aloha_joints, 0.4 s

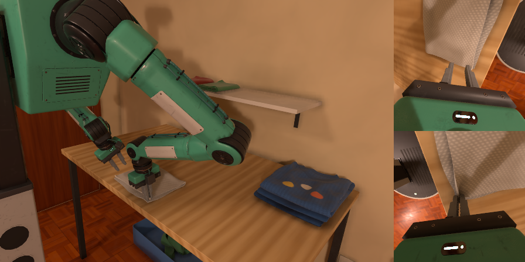R joints 43 30 -108 113 26 -77 10, 305 -85 23, 14 -1 -99, 99 0 14, 5. L joints 33 41 -101 123 -2 -82 8, 321 140 67, 46 1 -89, -89 0 -46, 29. Torso joints 808. Base. Camera -214 -808 584, 69 65 -32, 69 -72 4
[0.574, 0.716, -1.761, 2.148, -0.030, -1.436, 0.145, 0.26, 0.754, 0.521, -1.877, 1.966, 0.452, -1.336, 0.178, 0.05, 0.808, 0.000, 0.000, 0.000]

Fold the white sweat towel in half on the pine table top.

[0.574, 0.715, -1.761, 2.148, -0.030, -1.436, 0.145, 0.26, 0.745, 0.525, -1.881, 1.986, 0.438, -1.351, 0.191, 0.21, 0.808, 0.000, 0.000, 0.000]
